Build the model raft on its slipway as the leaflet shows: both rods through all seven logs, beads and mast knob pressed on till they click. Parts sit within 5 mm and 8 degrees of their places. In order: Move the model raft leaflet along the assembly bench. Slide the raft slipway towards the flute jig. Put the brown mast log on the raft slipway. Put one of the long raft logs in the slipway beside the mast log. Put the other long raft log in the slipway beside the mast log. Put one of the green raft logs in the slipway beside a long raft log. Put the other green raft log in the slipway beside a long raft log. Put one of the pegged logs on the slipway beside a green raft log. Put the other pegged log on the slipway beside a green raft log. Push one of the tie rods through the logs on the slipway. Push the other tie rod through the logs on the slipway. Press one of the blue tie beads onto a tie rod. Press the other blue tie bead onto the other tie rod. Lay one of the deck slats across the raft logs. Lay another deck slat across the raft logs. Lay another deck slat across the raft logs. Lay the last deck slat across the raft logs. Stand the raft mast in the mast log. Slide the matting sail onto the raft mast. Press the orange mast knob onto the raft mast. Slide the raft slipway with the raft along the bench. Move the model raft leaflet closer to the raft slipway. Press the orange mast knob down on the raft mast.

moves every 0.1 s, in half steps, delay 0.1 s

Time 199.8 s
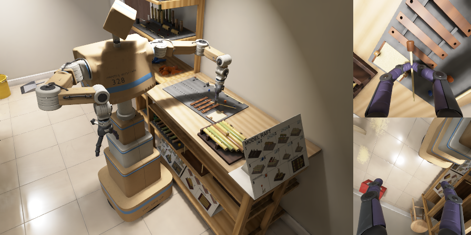C538 R411722475494600500549503587126t500426646i500574647e368638458 L567738596492599494513507599000t500507644i500492645e541654638

L459484387506474499500e517476409
L452484393506474497500e511472409
L444484396504472496500e507464408
Re500500500 L437482399505470494500e497460403
L431482403505470492500e488462400
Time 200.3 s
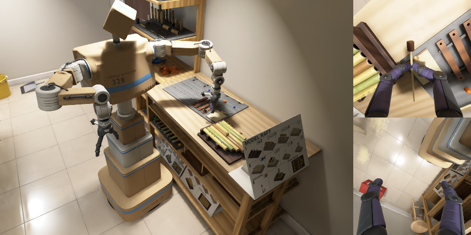C538 R411722475494600500549503587126t500426646i500574647e368638458 L557735570494600498491502600000t500507644i500492646e544647619

L427482408505470492500e482470400
L424484418503470492500e475480407
L427488429503470492500e470482413
L439490448503476492500t500474484i500540470e471482429
L457488466501484494500e475486447
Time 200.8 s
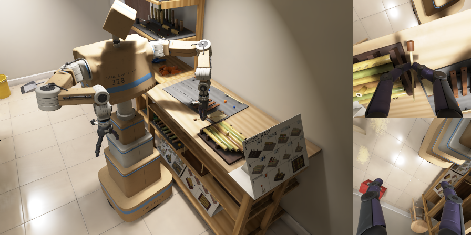C538 R411723475494600500549503587126t500426646i500574647e368638458 L538732547502600502465499594000t500507644i500492646e538639594

L477494486
L492496497
hold
L500498502
L498498502500498500500
